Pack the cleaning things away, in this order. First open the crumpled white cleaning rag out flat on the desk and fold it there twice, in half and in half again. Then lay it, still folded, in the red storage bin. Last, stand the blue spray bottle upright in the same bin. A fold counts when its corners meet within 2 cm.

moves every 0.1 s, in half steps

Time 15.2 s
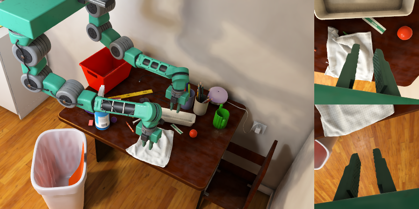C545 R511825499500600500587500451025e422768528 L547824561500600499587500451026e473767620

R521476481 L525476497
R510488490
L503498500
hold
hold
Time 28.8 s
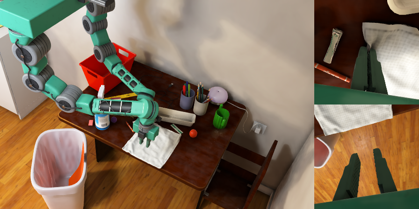C545 R508822500500600500587500451026e420776528 L508864565500600500581499442002e448788637

hold
Re503510500 L496492502e499512502
L497478500
L501464498
L504458498
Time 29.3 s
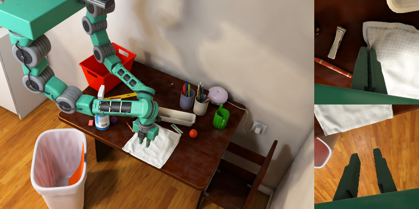C545 R508821500500600500587500451026e420777528 L507860565500600500581500442002e447789638

L503468500502498501500
L500476500
hold
hold
L500500500
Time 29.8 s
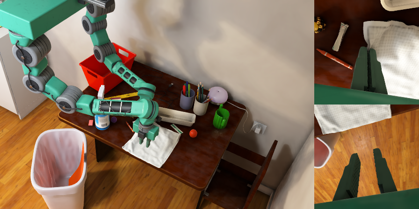C545 R508821500500600500587500451026e420777528 L508855565500600500582500443002e448788637

hold
hold
L500518500500496500500
L501536498498492499500
L502540497498492499500
L505530494
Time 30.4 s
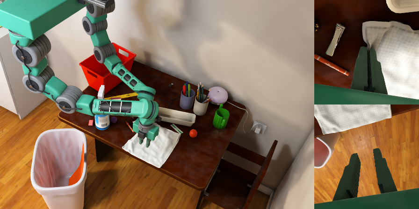C545 R508822500500600500587500451026e420777528 L508861564500600500584500446002e448789637

L502518497
L501506498
hold
hold
hold
L500500500500500500518
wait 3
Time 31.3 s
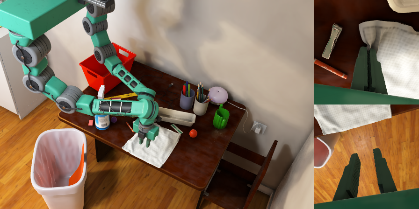C545 R508821500500600500587500451026e420777528 L508863564500600500584500446002e448789637

hold
hold
hold
hold
L500496500
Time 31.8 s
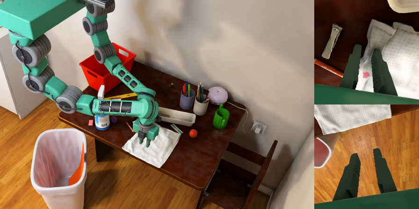C545 R508821500500600500587500451026e420777528 L508863564500600500584500446020e448789637

L500478500
L506458499
L520440501
L537434501502498501500
L556430501
